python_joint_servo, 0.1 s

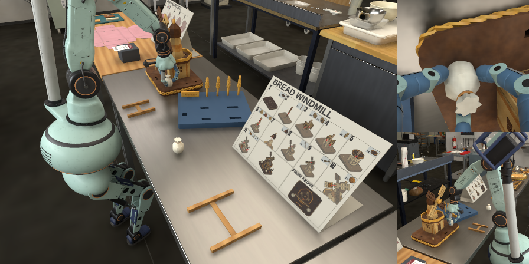R joints 18 -1 129 19 36 -61, 345 -75 62, 17 10 -98, 86 47 19, 34, tips 0 -26 146, 22 12 146, -21 13 146. Torso joints 230. Base. Camera -423 -1042 690, 56 56 -61, 70 -71 0
arm.servo_j([0.310, -0.017, 2.259, 0.335, 0.635, -1.064])
arm.gripper.move(0.034)
arm.move_thumb(0.000, -0.026, 0.146)
arm.move_index(0.022, 0.012, 0.146)
arm.move_middle(-0.021, 0.013, 0.146)
torso.move(0.230)
base.move(0.000, 0.000, 0.000)

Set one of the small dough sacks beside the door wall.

arm.servo_j([0.311, -0.020, 2.257, 0.333, 0.640, -1.062])
arm.gripper.move(0.032)
arm.move_index(0.021, 0.012, 0.147)
arm.move_middle(-0.020, 0.012, 0.147)
